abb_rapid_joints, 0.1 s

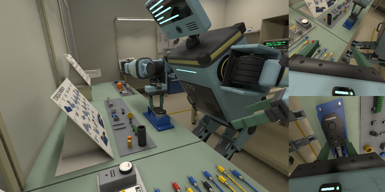R joints 121 20 -87 129 -89 93 19, 330 -40 80, 0 0 -100, 100 0 0, 48. L joints 135 127 -89 128 140 -78 -64, 274 405 195, 34 -75 -58, -91 -41 0, 110. Torso joints 331. Base. Camera 631 651 368, -31 -91 -28, -94 34 -6
T_ROB_R: MoveAbsJ [121.0,20.5,-87.2,129.1,-89.5,92.7,18.6], vmax, fine, tool0;
T_ROB_R: g_MoveTo 47.8;
T_ROB_L: MoveAbsJ [134.6,126.8,-88.6,127.9,140.1,-78.1,-64.2], vmax, fine, tool0;
T_ROB_L: g_MoveTo 110.0;
Set_torso [331.2];
Set_base [0.0,0.0,0.0];

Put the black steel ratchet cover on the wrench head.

T_ROB_R: MoveAbsJ [120.6,20.5,-87.5,129.1,-90.0,92.5,18.6], vmax, fine, tool0;
T_ROB_R: g_MoveTo 37.8;
